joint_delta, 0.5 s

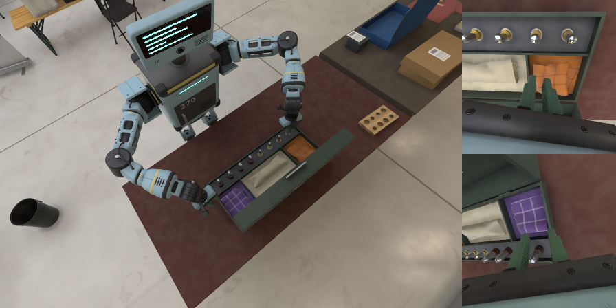R joints 110 44 -109 82 -73 58 35, 578 -241 997, 17 30 -94, 0 -95 -31, 30. L joints 119 52 -122 98 93 -61 31, 510 317 969, 14 -5 -99, 22 97 -1, 13. Torso joints 494. Base. Camera 896 -270 2036, -41 21 -89, 60 79 -9

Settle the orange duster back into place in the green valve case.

L419462502345542489482495 B500500500
